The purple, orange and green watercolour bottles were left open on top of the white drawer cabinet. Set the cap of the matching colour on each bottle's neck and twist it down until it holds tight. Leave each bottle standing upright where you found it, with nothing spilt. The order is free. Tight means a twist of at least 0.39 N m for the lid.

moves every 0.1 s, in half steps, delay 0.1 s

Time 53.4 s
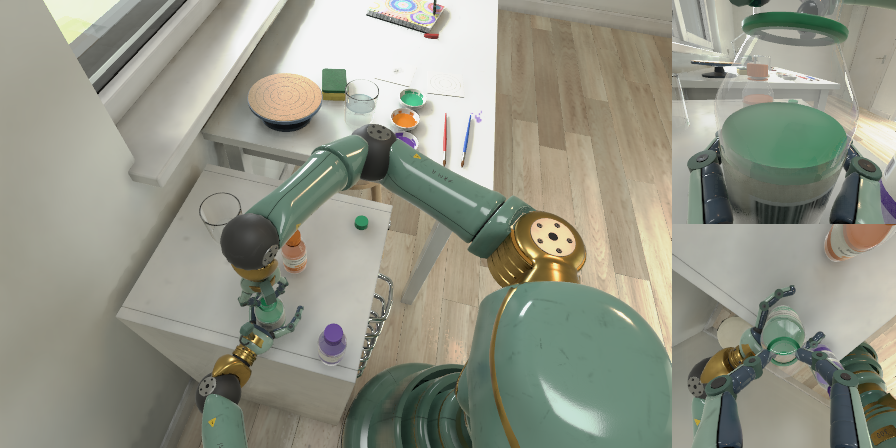C557 R481644304500600499587500549018t500485596i500514596e521610352 L485660310549499587587499451055t500534596i500468597e492639220

Lt500494500i500512500
Lt500493500i500512500
Lt500499500i500505500
Lt500499500i500506500
Lt500495500i500506500
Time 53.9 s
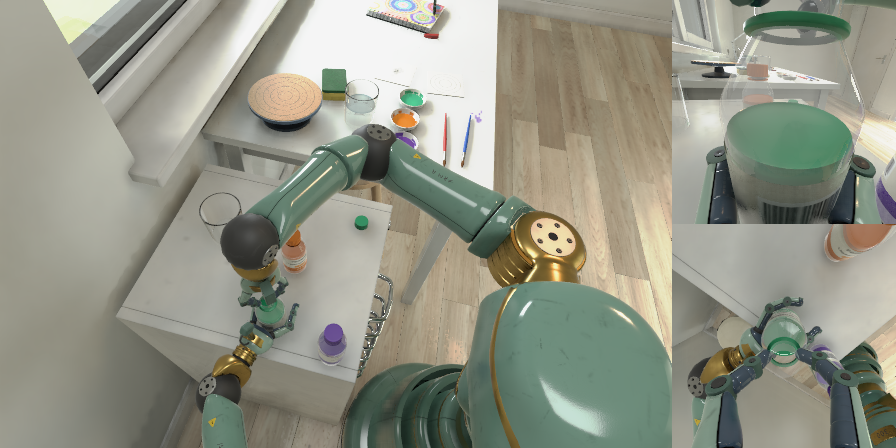C557 R481644304500600500587500549018t500485596i500514596e521610352 L485660310549499587587499451032t500526597i500483597e492639220

Lt500495500
Lt500495500i500501500
Rt500511496i500481491 Lt500493498i500512495
Lt500477491i500530479
Lt500467480i500538459
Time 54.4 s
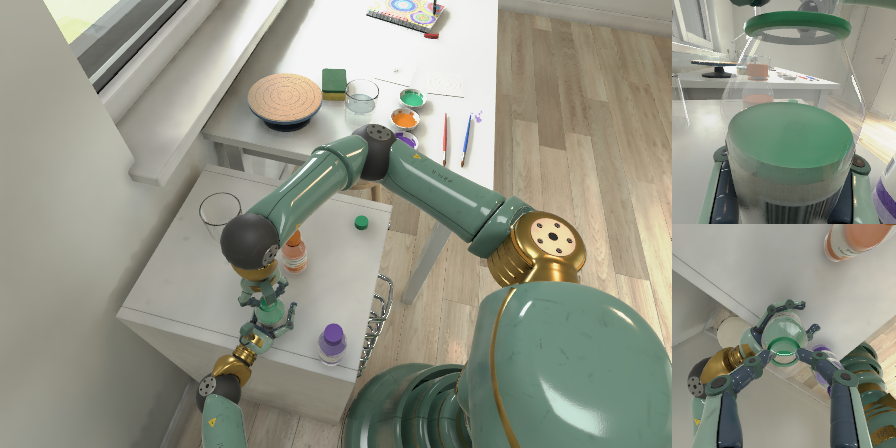C557 R481644304500600500587500549018t500485596i500514596e521610352 L485660310549499587587499451022t500521596i500489597e492639220

Lt500470478i500533462
Lt500476484i500528475
Lt500479487i500526480
L502498500
Li500527478
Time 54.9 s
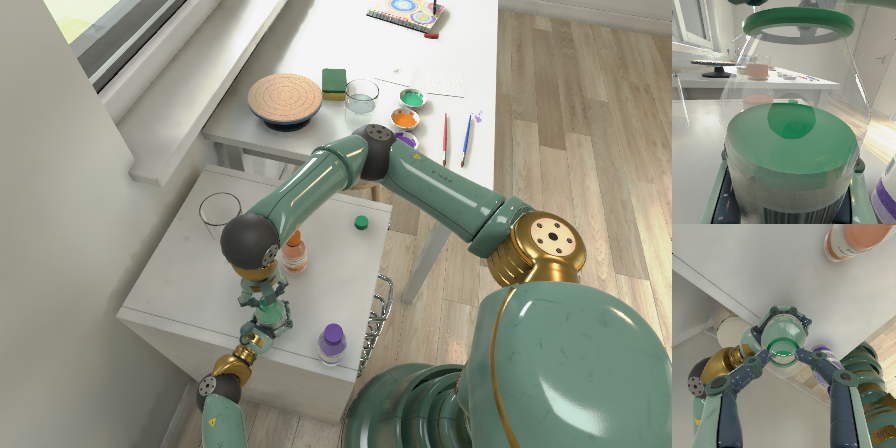C557 R481644304500600499587500549018t500485596i500513596e521610352 L485660310549499587587499451000t500509591i500500589e492639220

Li500528476
L504498499t500481488
hold
hold
Rt500506498i500491497 L502498500
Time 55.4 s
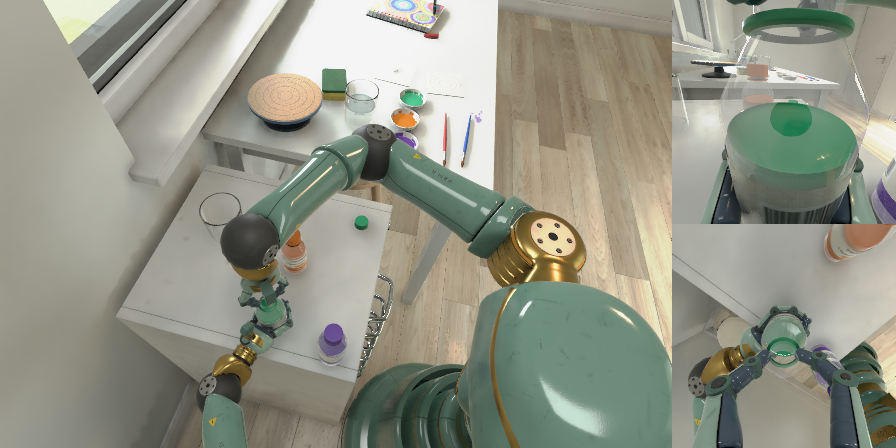C557 R481644304500600500587500549018t500485596i500513596e521610352 L485660310549499587587499451000t500509591i500500589e492639220

Rt500501500i500499500
Rt500498500i500502500
Rt500496500i500504500 Lt500479487
Rt500489500i500510500
Rt500488500i500513500
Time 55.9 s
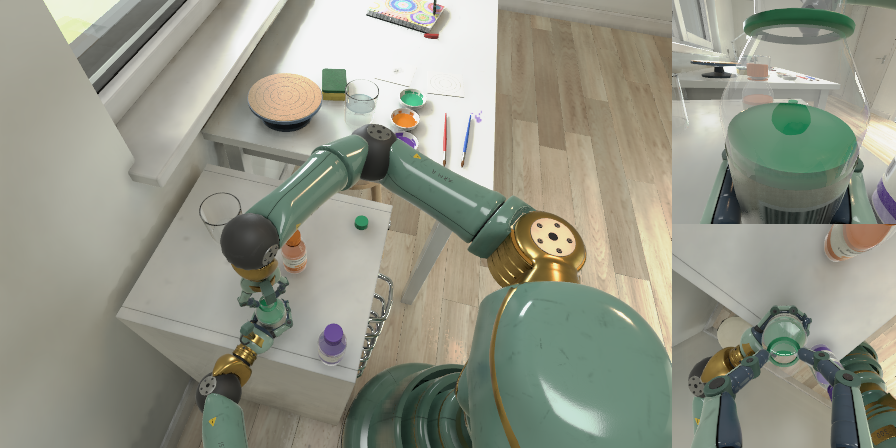C557 R481644304500600499587500549023t500482596i500516596e521610352 L485660310549499587587499451000t500509591i500500589e492639220

Rt500491500i500510501 Lt500479486i500527477
hold
Rt500499500i500502500
hold
R504490499
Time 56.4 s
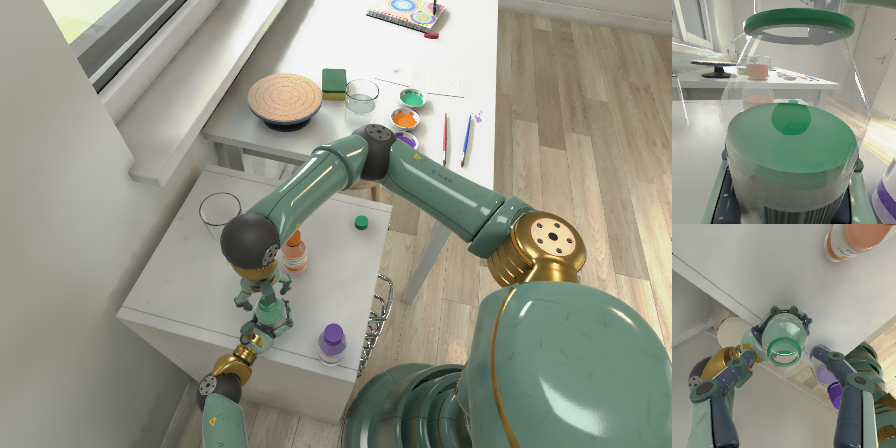C557 R481644304500600499587500549046t500471597i500528597e521610352 L485660310549499587587499451000t500509591i500500589e492639220

R504474499500496500500
R509452509500492500500
R520434527500488500500e521452517
R540442551500486500500e545456542 Lt500479485i500527478
R558468576500486500500
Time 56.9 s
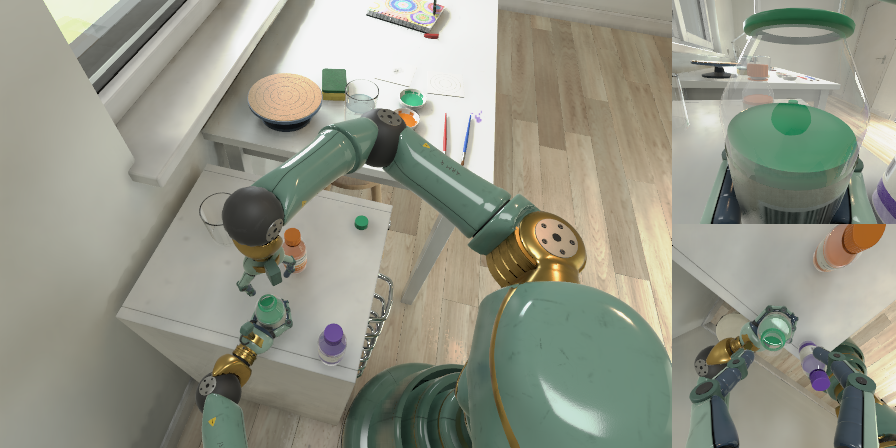C557 R484633308500600500584500555046t500471597i500528597e523604354 L485660310549499587587499451000t500509591i500500589e492639220

R567492595500486500500
R572500601500486500500
R573500596500484500500
R573498596500484500500
R573496596500486500500 Li500527479
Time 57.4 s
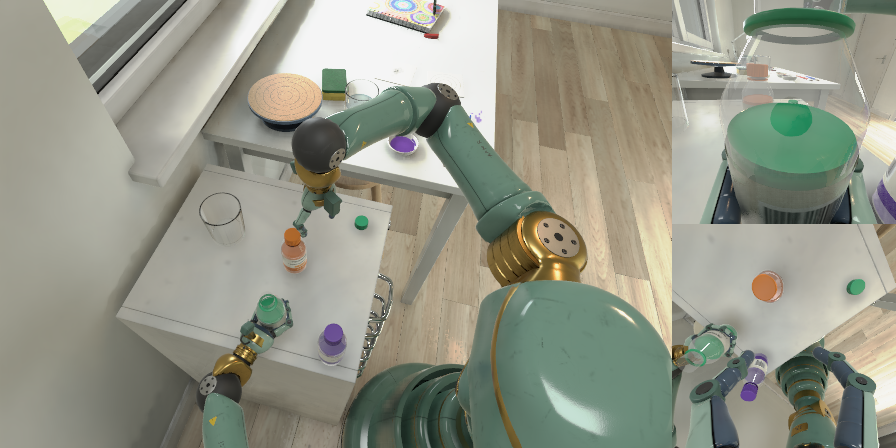C557 R502631334500600499575500566046t500471597i500528597e546604371 L485660310549499587587499451000t500509591i500500589e492639221

R573498596502486500500
R570508593502486500500
R568524589500486500500
R553554571500486500500
R532588540500486500500
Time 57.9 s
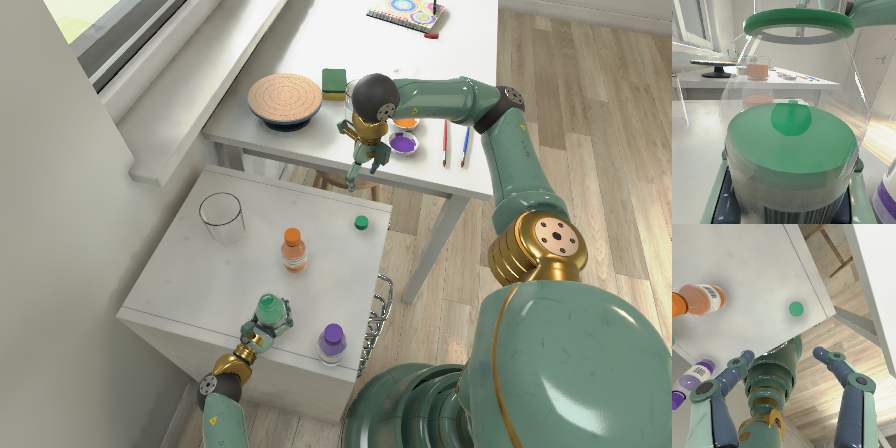C557 R521635360500600499566501575046t500471597i500528597e576609378 L485660311549499587587499451000t500509591i500500590e492639221

R515608516500484500500
R507612503502486500500
R502602498502488500500
R501586496500492500500
R501564496500496502500 Lt500478484i500527479
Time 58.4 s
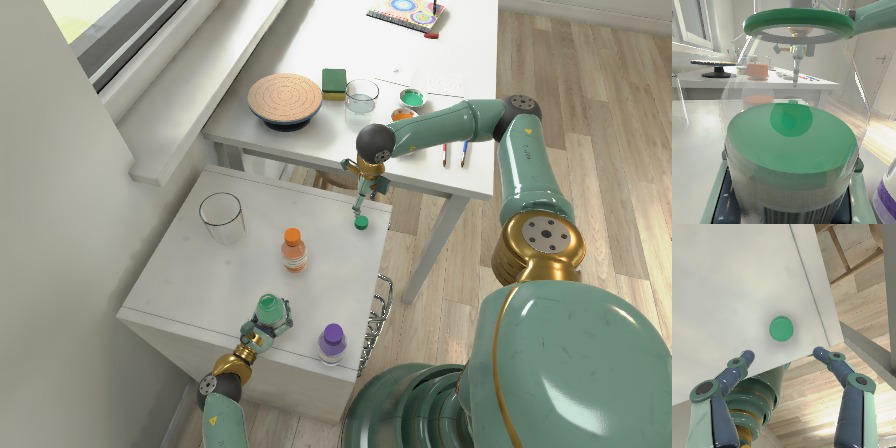C557 R524663364501600500556500583046t500471597i500528597e585613377 L485660311549499587587499451000t500509591i500500590e492639221

R502538498
R502518498500500500500
R500506498
R500500498
R502498498
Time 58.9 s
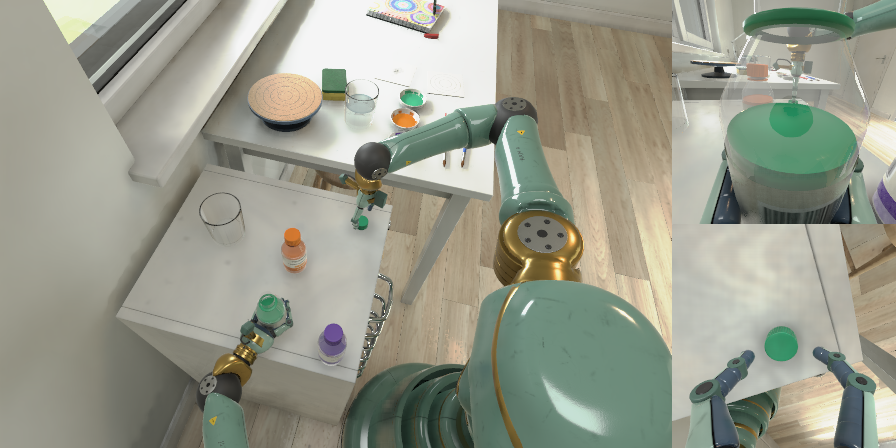C557 R524671363501600500555500583046t500471597i500528597e584614377 L485660311549499587587499451000t500509591i500500590e492639221

hold
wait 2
R499496496
Lt500478483i500527480
hold
hold
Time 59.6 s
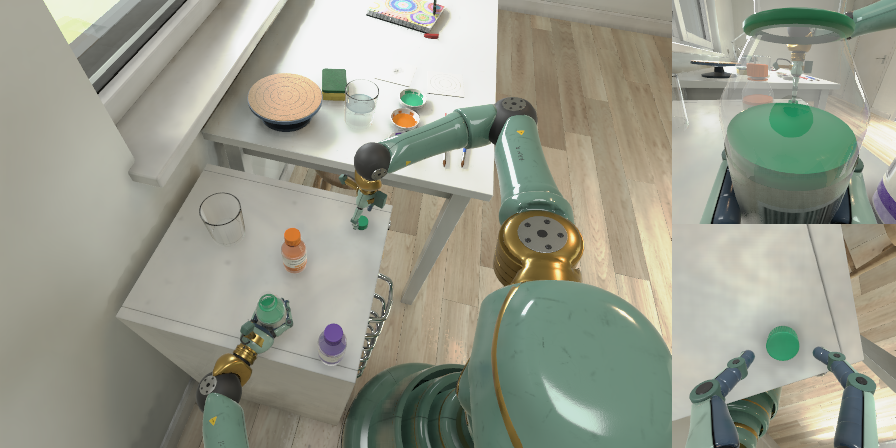C557 R524671363501600500555500583046t500471597i500528597e584614377 L485660311549499587587499451000t500509591i500500590e492639221

R499510496
R499520494t500505500i500495500
R499520496
R502514498t500510500i500490500
Rt500512500i500488500
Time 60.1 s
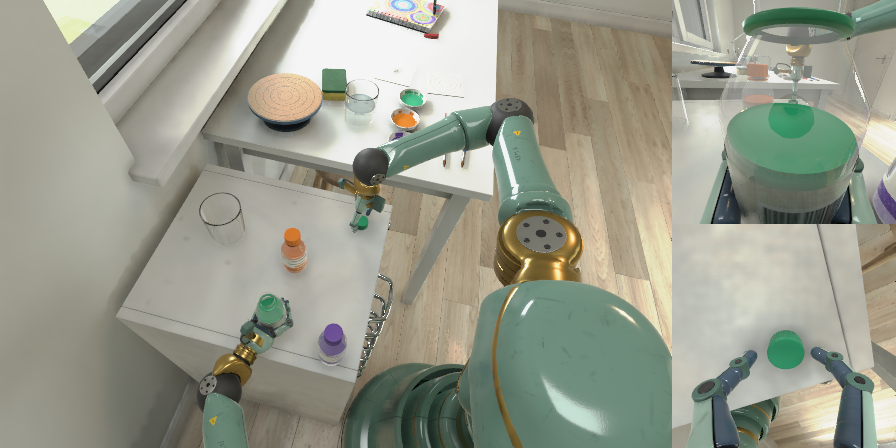C557 R523675363501600500555500583040t500474597i500525597e582615377 L485660311549499587587499451000t500509591i500499591e492639221

Rt500512500i500488500
Rt500505499i500493499
Rt500508497i500487496
Rt500512494i500480491
R500496498500496500500i500481492
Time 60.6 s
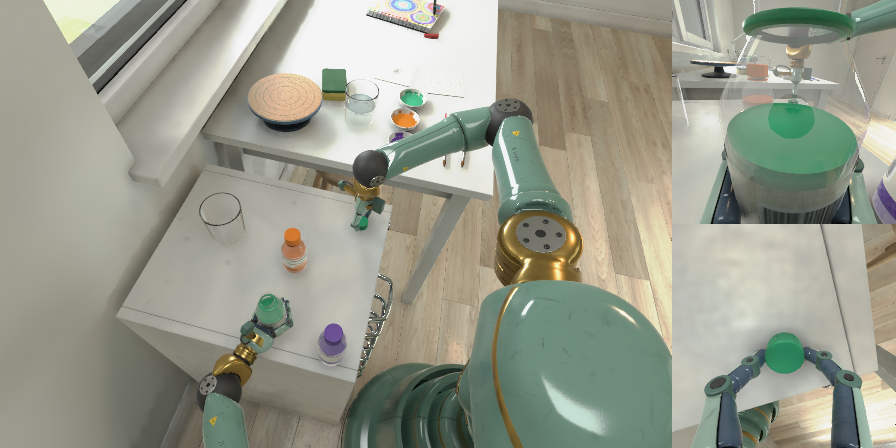C557 R523675363501600500555500583025t500482597i500518597e582615377 L485660311549499587587499451000t500509591i500499591e492639221

R497484494500478500500t500515495i500480492
R494468489500456500500
R479456467500430500500
R461448443500410500500
R451446426500402500500e423498501
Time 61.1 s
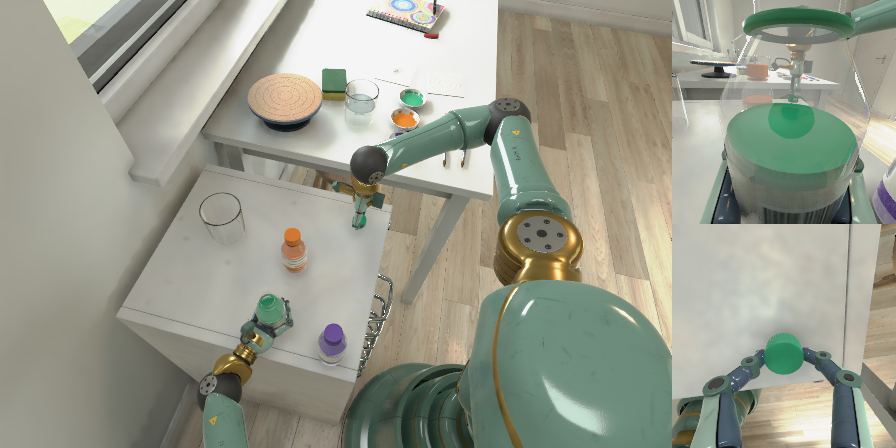C557 R521670360501600500526500597024t500483596i500517597e580615378 L485660311549499587587499451000t500509591i500499591e492639221

R446448421500400500500e413492497
R443450417500398500500e401492488
R443450416500400500500e402492482
R445450415500400500500e401488472 Lt500478482i500527480
R445450415500400500500e402484464
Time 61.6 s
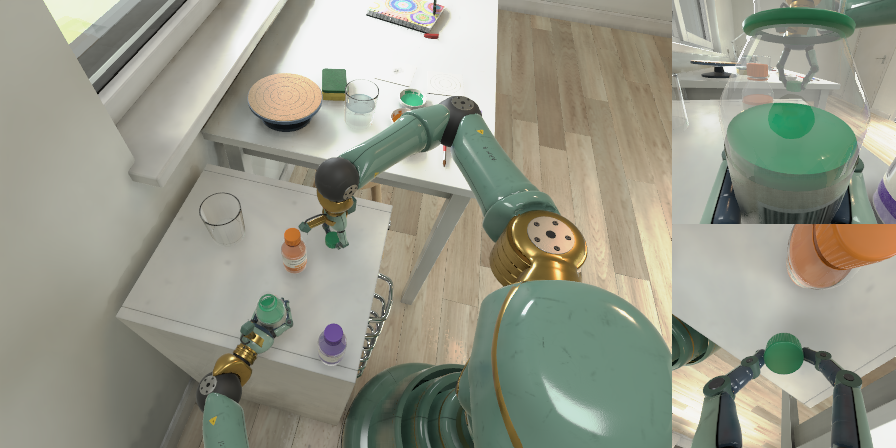C557 R506656339501600500437500578024t500483597i500517597e557614375 L485660311549499587587499451000t500509591i500499591e492639221

R445452417498400500500e404480454
R445452417498400500500
R447452419500402502500
R450456423500410502500
R455464432500432500500
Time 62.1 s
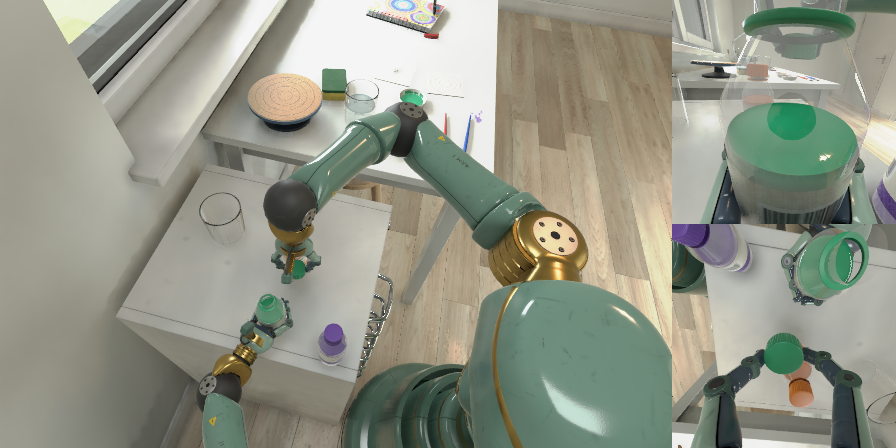C557 R490643317500600500400500494024t500483597i500517597e532608363 L485660310549499587587499451000t500509591i500499591e492639221

R464472447500456500500
R477486465500478500500
R489500481
R497504492
hold
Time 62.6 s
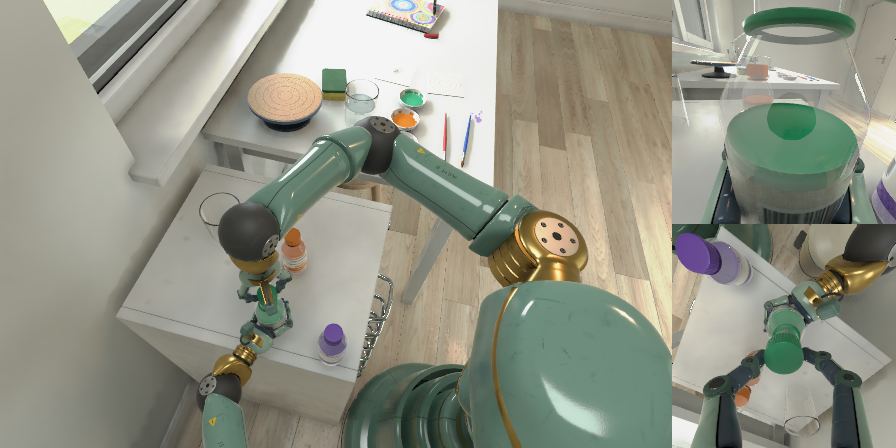C557 R481638305500600501409501458024t500483597i500517597e521606351 L485660310549499587587499451000t500509591i500499591e492639221

hold
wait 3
R502500502
hold
hold
hold
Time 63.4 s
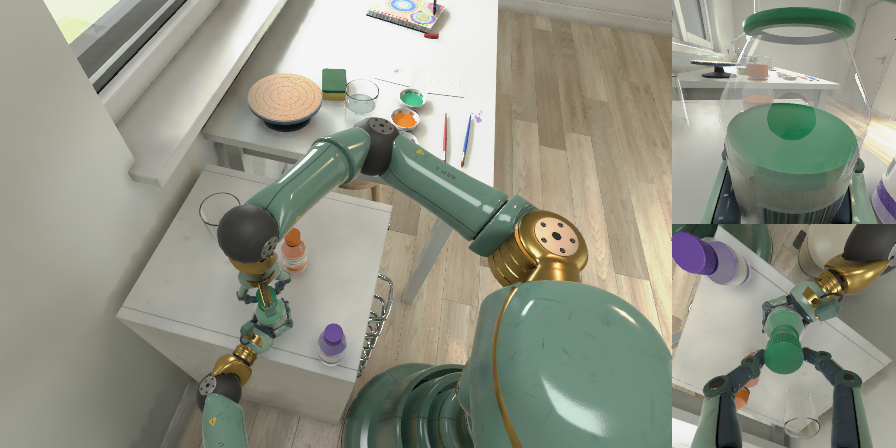C557 R481638305500600501409501459024t500483597i500517597e521606351 L485660310549499587587499451000t500509591i500499591e492639221

hold
R502500500
R502504500
R502508500
R502508500
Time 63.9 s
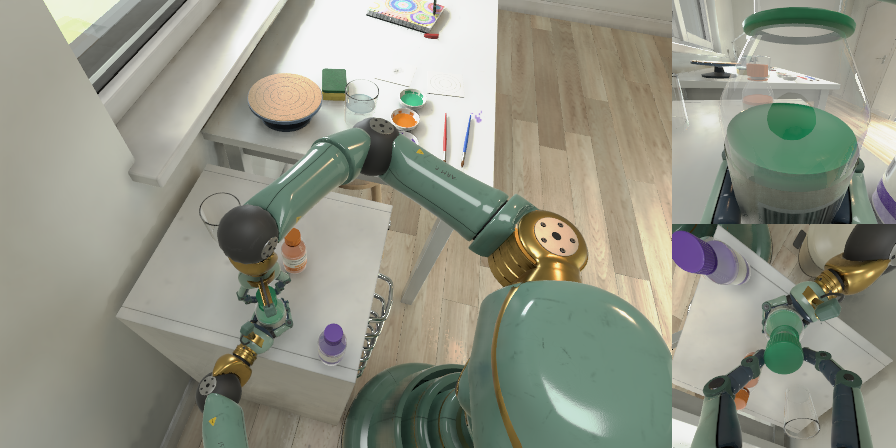C557 R481639305500600501409501459024t500483597i500517597e521606351 L485660310549499587587499451000t500509591i500499591e492639221

R502506500
hold
hold
hold
R502506500t500524488i500469482
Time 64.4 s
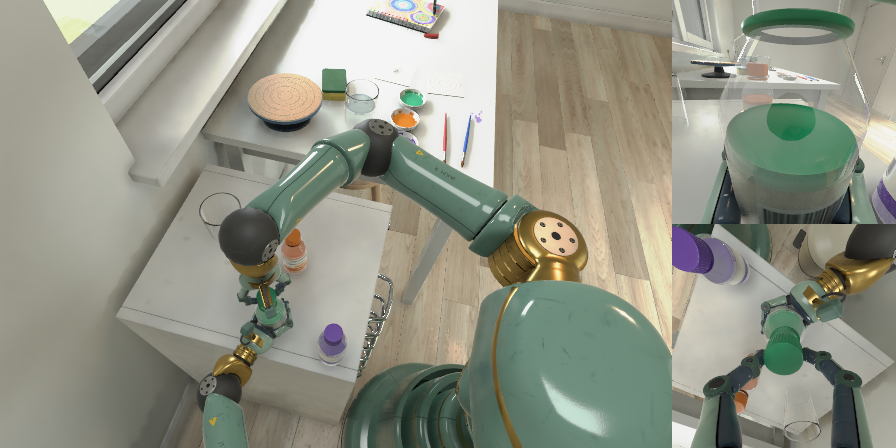C557 R481640305500600501409500459024t500483597i500517596e521607352 L485660310549499587587499451000t500509591i500499591e493639221

R502512500t500533477i500459464 L502496500498500502500
R502514500t500536471i500458457
R502514500500504500500
R504512499500524500500i500458460
R502504500500550500500
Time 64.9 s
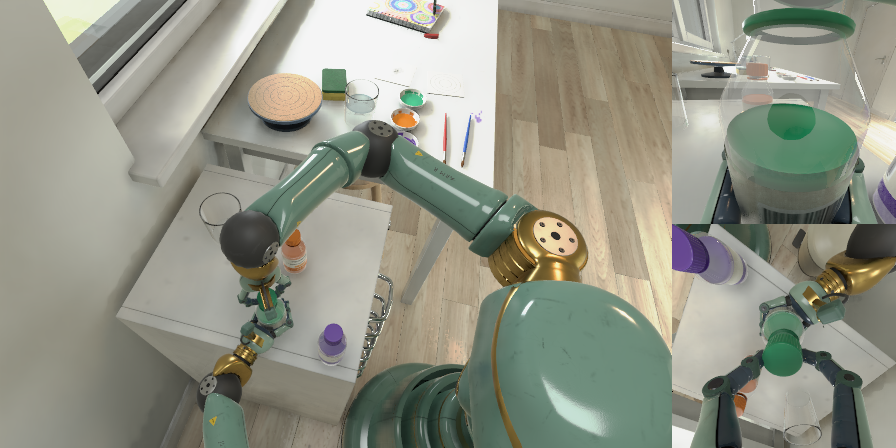C557 R481642305500600500409500460022t500483596i500516595e521608352 L485660311549499587587499451000t500509591i500499591e492639221

R502500498500578500500
R502500498500602500500t500534476i500457458
R504500497500612500500e497492496
R504500497500614500500
R502500498500614500500
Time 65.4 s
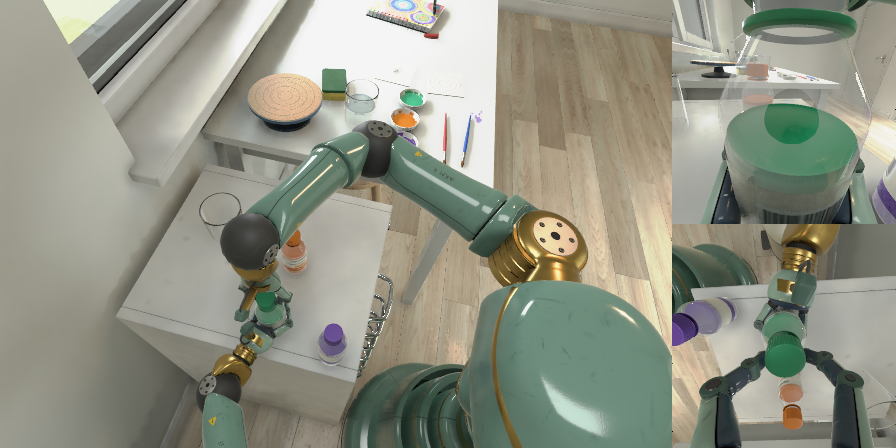C557 R481643305501600500406501533022t500484594i500517595e521607352 L485660310549499587587499451000t500509591i500499591e492639221

R502498498500614500500
R502498498500614500500
R502500498500614500500
R500498498502614500500
R500498498502614500500
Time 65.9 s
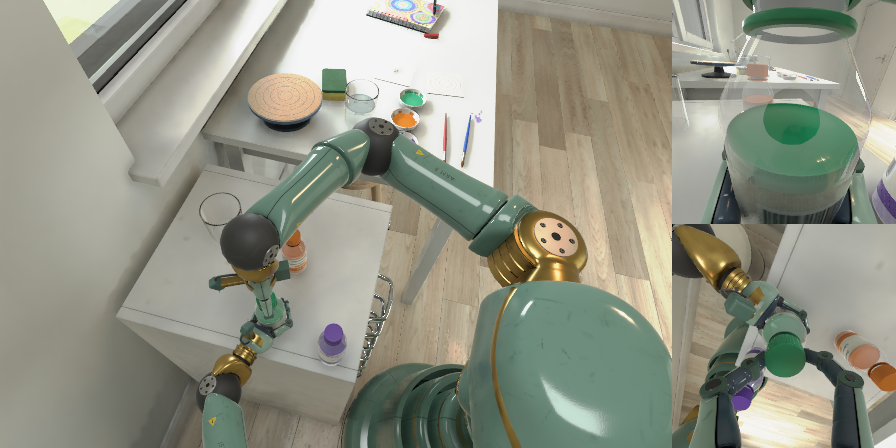C557 R482643304501600499484501599022t500484594i500517595e521606352 L485660310549499587587499451000t500509591i500499591e492639221

R500498500500612502500e500490498
R500498500500612502500
R500498500500614500500
R500498500500614500500
R502498500500614500500
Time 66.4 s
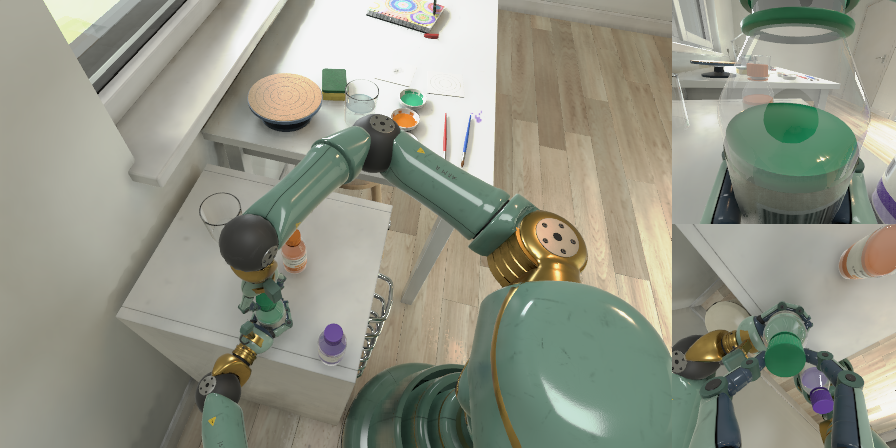C557 R481643303500600500578500562022t500484594i500517595e521604351 L485660310549500587587499451000t500509591i500499591e492638221

R502498500500614500500
R500498500500612502500
R500498500500612502500e500492498
R502496502500610502500
R502496502500602500500
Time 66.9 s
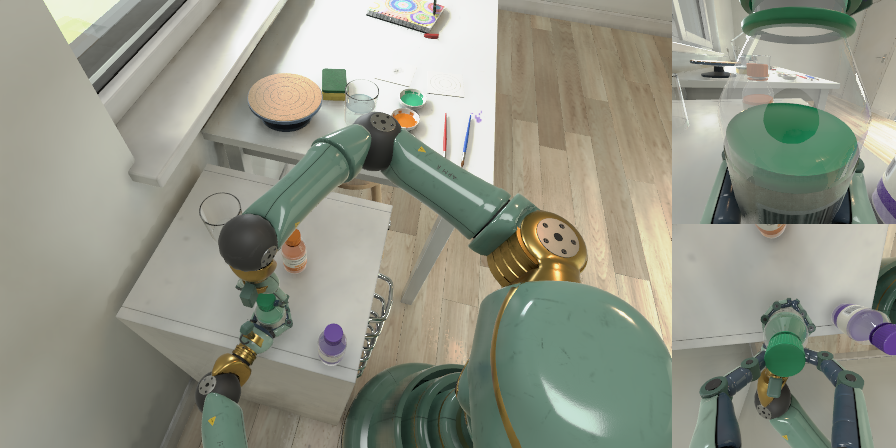C557 R480643303500600500593500462022t500484594i500517595e522603351 L485660310549500587587499451000t500509591i500499591e492638221

R502498500500576500500
R502496500500548502500
R502496500500524502500
hold
hold
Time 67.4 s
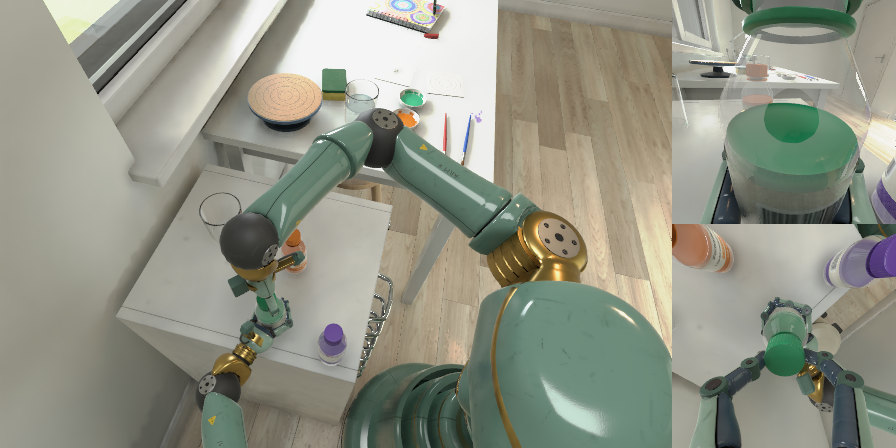C557 R480643304500600500555500416022t500484594i500517595e522602352 L485660310550500587587499450000t500509591i500499591e492638221

R502496500500526500500
R502496500500548500500
R502496500502536500500
hold
R502498500500504500500 Lt500477481
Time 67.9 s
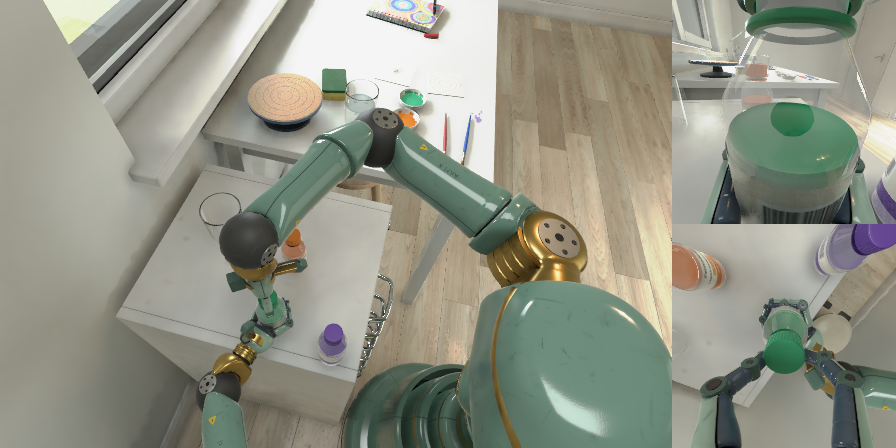C557 R479643304500600500535500406021t500484594i500517595e522602352 L485660311550500587587499450000t500509591i500500591e492638221

hold
hold
R504496499500510502500
R504496499500518502500
R502496500502516500500
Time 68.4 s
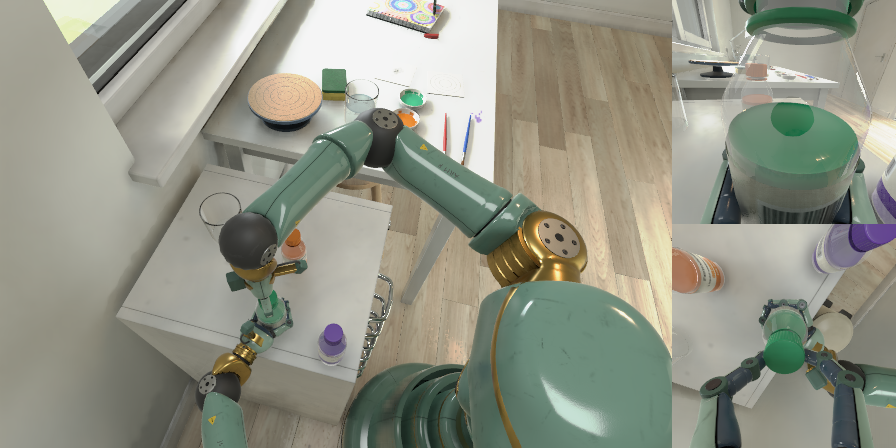C557 R479643304500600500531500405021t500484594i500517595e522602352 L485660311550500587587500450000t500509590i500500591e492638221

hold
hold
hold
R504498501500512500500
R504498501500520500500i500458457
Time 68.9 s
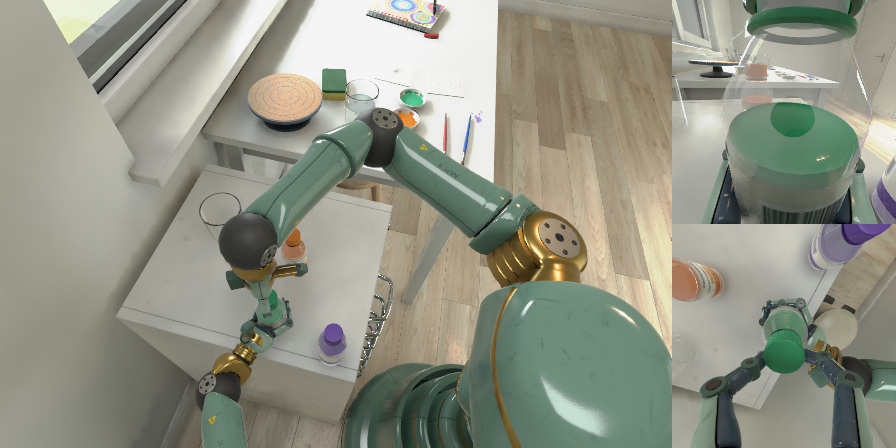C557 R479643304500600500525500403021t500484594i500516595e522602351 L485660311550500587587500450000t500509590i500500591e492638221

hold
R502496500500506502500
hold
hold
R502496500
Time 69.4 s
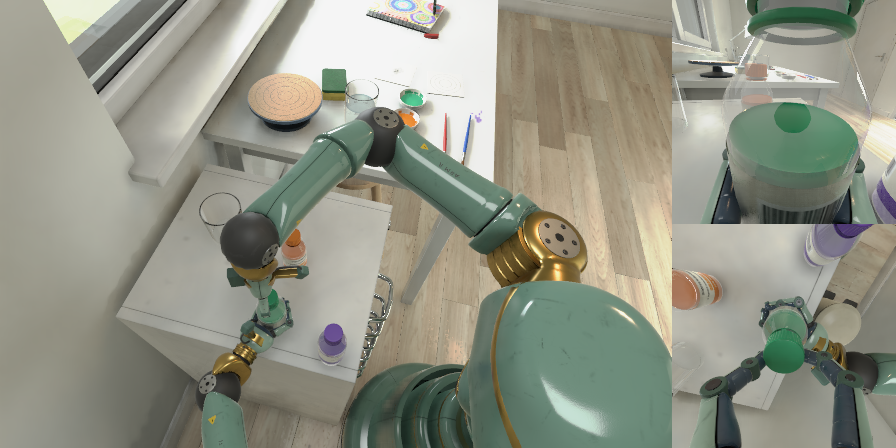C557 R480643304499600500517500402021t500484594i500516595e522602352 L485660311550500587587500450000t500509590i500500591e492638221

R502494500500504500500
R502494500500510500500e497492496
R504494499500516500500
R504496499500514500500
R502496500
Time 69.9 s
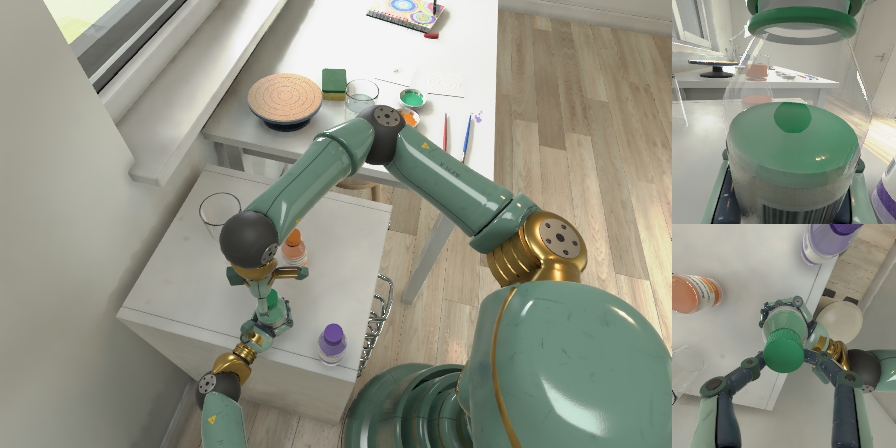C557 R480642304500600500512500401021t500484594i500516595e522600352 L485660311550500587587500450000t500509590i500500591e492638221

hold
hold
Rt500528485i500462471
Rt500511497i500482494
Rt500499500i500501500
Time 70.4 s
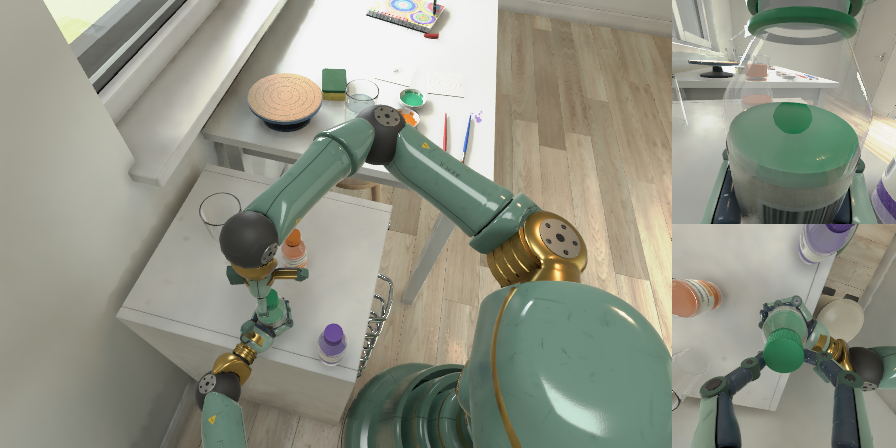C557 R479643304500600500510500400021t500484594i500516595e522600352 L485660311550500587587500450000t500509590i500500591e492638221

Rt500497499i500503500
Rt500496500i500504500
Rt500493500i500506500
Rt500494501i500506501
hold
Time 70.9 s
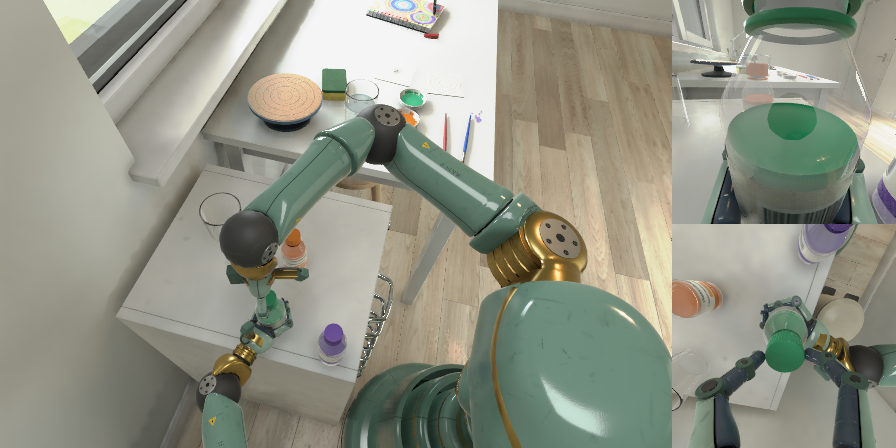C557 R480642304500600500509500400031t500479595i500521596e523600352 L485660310549500587587499451000t500509590i500500591e492638221

Rt500498501
hold
hold
hold
R504500497500462500500
R504502497500430500500
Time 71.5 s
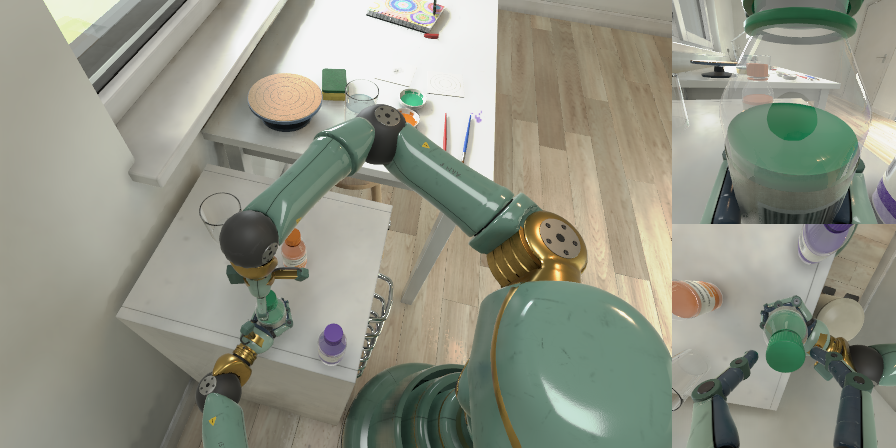C557 R480642304500600500512500401041t500474596i500526597e523600352 L485660310549500587587499451000t500509590i500500591e492638221

R504502499502448500500
R504500499502480500500t500506500i500494500
Rt500512500i500488500
R502500500t500512500i500488500
Rt500505500i500495500
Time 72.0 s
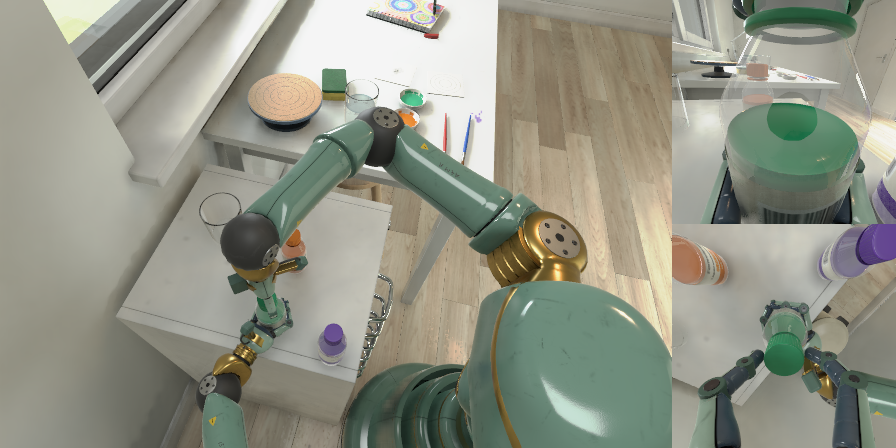C557 R480643304500600500543500409027t500481596i500519597e522601352 L485660310549500587587499451000t500509590i500500591e492638221

Rt500512496i500482493
Rt500526485i500463475
Rt500534472i500457455
Rt500534473i500458457
Rt500534473i500457456
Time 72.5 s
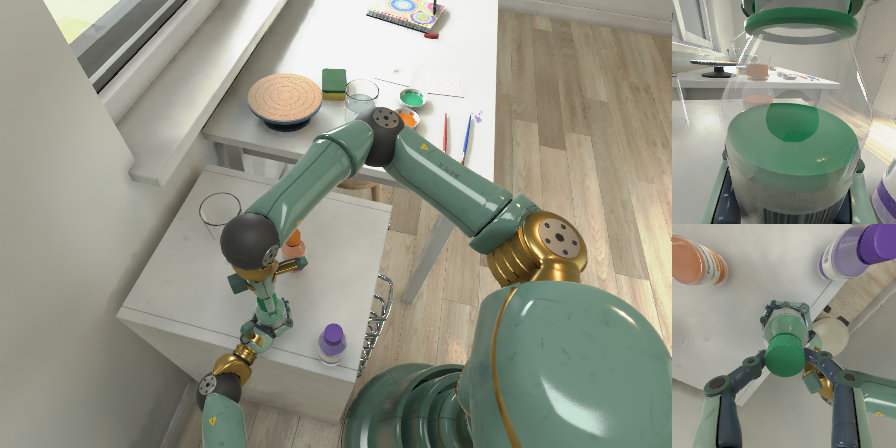C557 R480643304500600500542500409022t500485595i500518596e522601352 L485660310549500587587499451000t500509590i500500591e492638221

hold
Rt500533474
hold
hold
hold
R502498500500532502500
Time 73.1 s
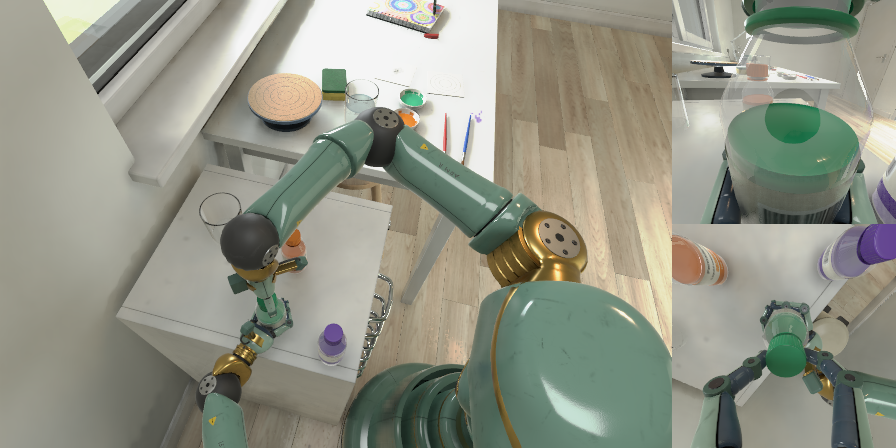C557 R480643304500600500542500409022t500485595i500518596e522601352 L485660310549500587587499451000t500509590i500500591e492638221

R502498500500558502500
R502498500500542500500 L502498500500500500500
R502498498500516500500
hold
R504496499
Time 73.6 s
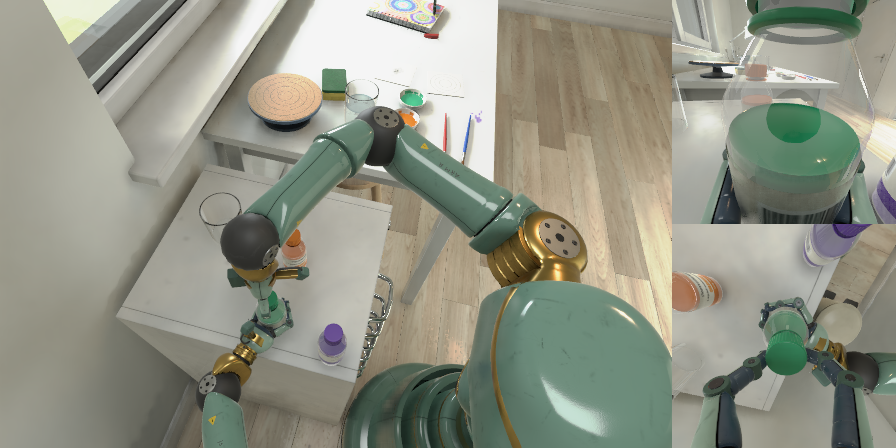C557 R480643304499600500516500401022t500485595i500518596e522601352 L485660310550500587587500450000t500509590i500500591e492638221

R504496499500504500500
R504498499500512500500
R504498497500518500500
R502498498500514500500
R502498500
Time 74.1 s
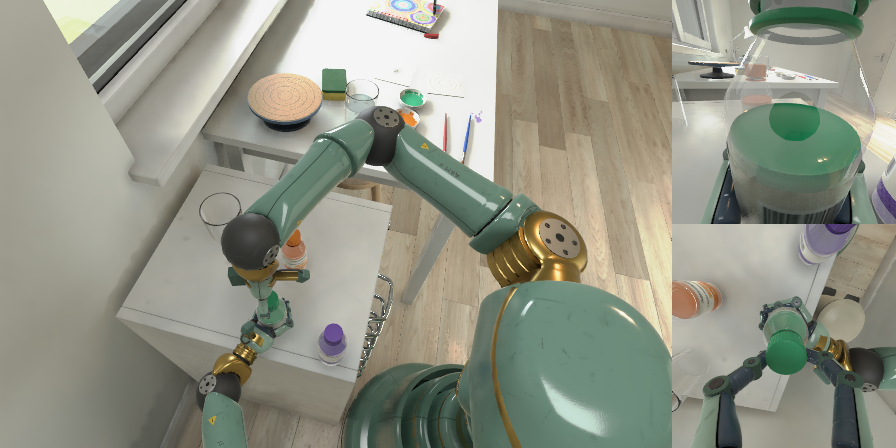C557 R480643304500600500508500400022t500485595i500518596e522601352 L485660310550500587587500450000t500509590i500500591e492638221

hold
hold
R504498497500512500500
R504498497500520500500
L500498498
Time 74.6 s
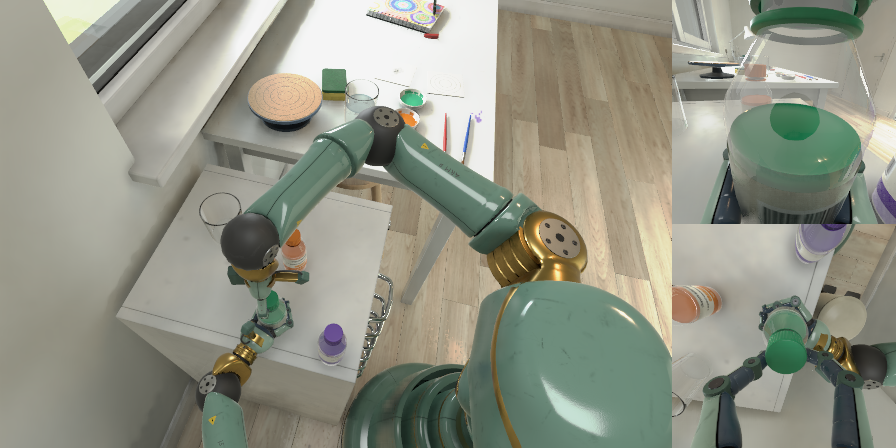C557 R480643304500600500503500400021t500485595i500518596e522601352 L485660310550500587587500450000t500509590i500500591e492638221

R504498499500506500500
Rt500531477
hold
Rt500526484i500462470
Rt500510497i500482494
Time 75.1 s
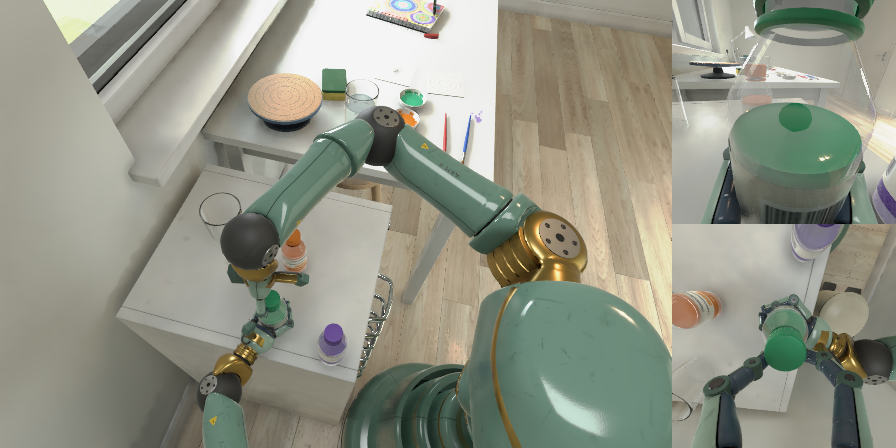C557 R480643304500600500499500400020t500486594i500517595e522601352 L485660310549500587587501451000t500509590i500500591e492638221

Rt500499500i500501500
Rt500497500i500503500
Rt500497499i500505500
Rt500492500i500507500
Rt500491501i500507501
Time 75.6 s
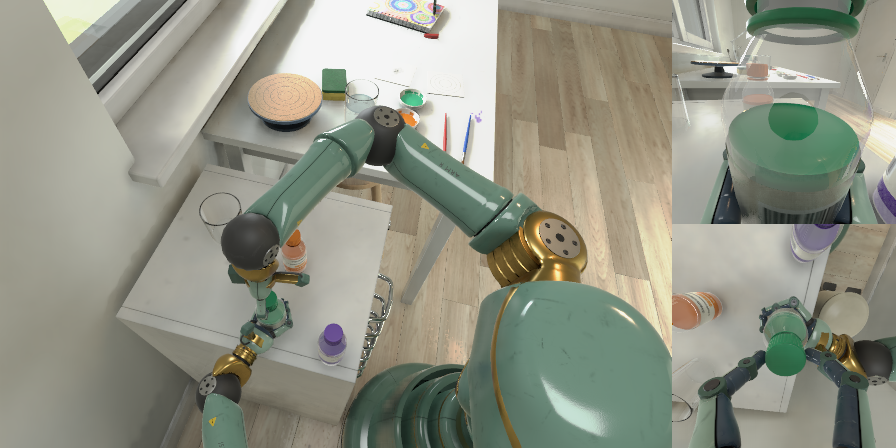C557 R480643304500600500499500400029t500481595i500521596e522601352 L485660310549500587587500451000t500509590i500500591e492638221

Rt500494501i500504500
Ri500501500
hold
hold
hold
R502496498500470500500
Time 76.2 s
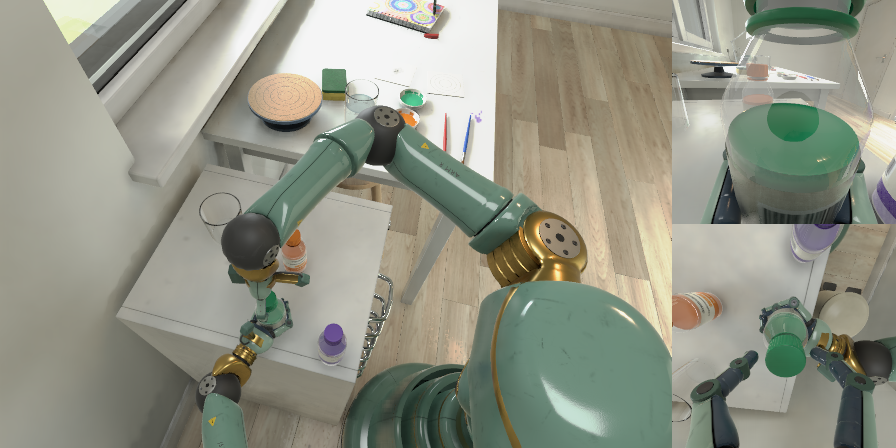C557 R480643304500600500499500400041t500474596i500526596e522601352 L485660310549500587587499451000t500509590i500500591e492638221

R502496498500442500500
R502498500500440500500
R502498500500450500500
R502498500500470502500
Rt500506501i500494501
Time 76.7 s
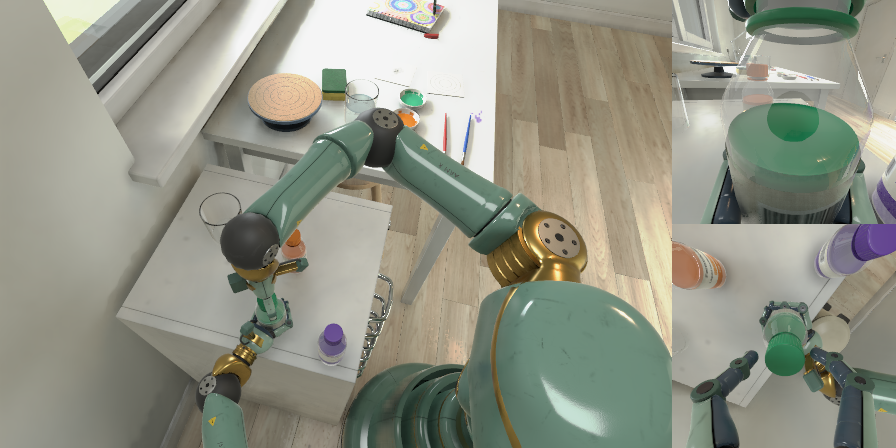C557 R480643304500600500541500409041t500474596i500526596e522602352 L485660310549499587587499451000t500509590i500500591e492639221

Rt500512501i500488501
Rt500512500i500488500
Rt500505500i500495500
Rt500512495i500481492
Rt500526485i500463475
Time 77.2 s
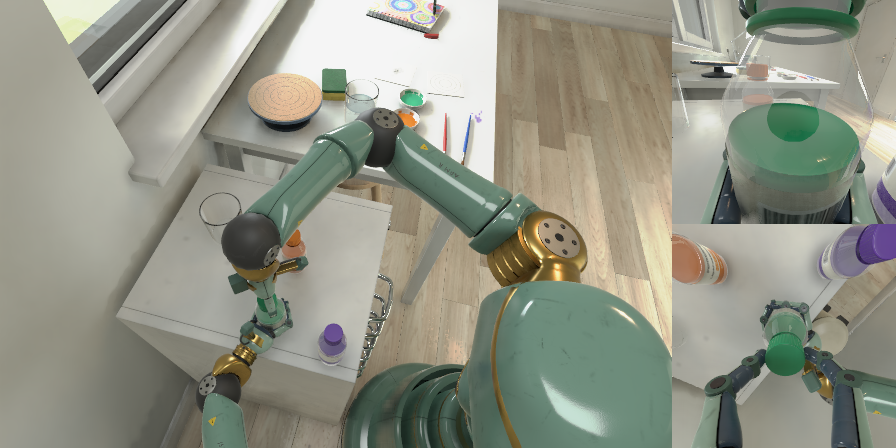C557 R480643304499600500543500410026t500482597i500519598e522602352 L485660310549499587587499451000t500509590i500500591e492639221

Rt500535472i500457455
hold
Rt500534472i500457455
Rt500534473
hold
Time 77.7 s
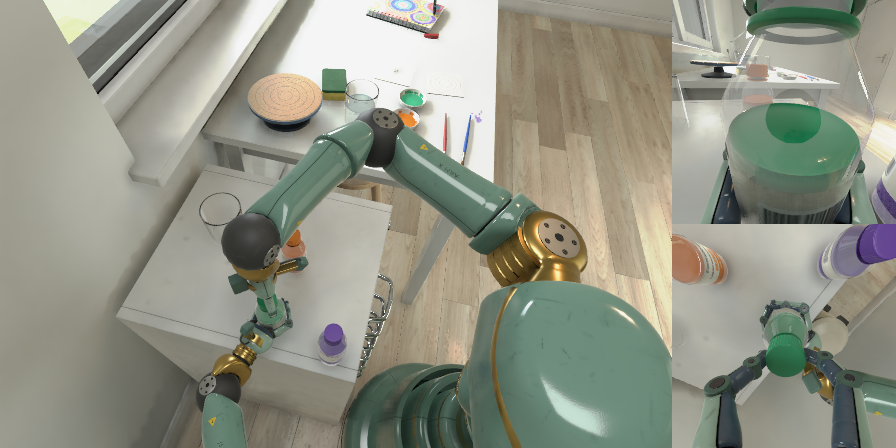C557 R480643304499600500542500409022t500485596i500518596e522602352 L485660310549500587587500451000t500509590i500500591e492638221

hold
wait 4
R502496498
hold
hold
hold
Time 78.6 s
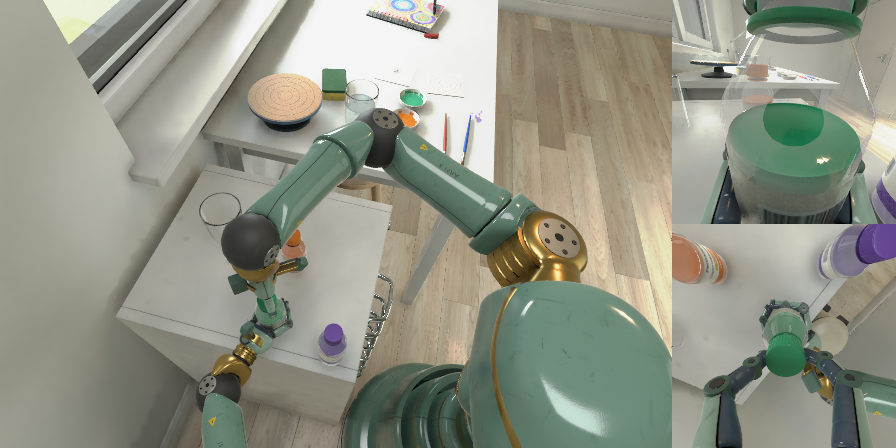C557 R480643304499600500542500409022t500485595i500518596e522602352 L485660310549500587587500451000t500509590i500500591e492638221

R504496499500530500500e500490498
R504496499500556500500
R502496500500542500500
R502496500500518500500
hold
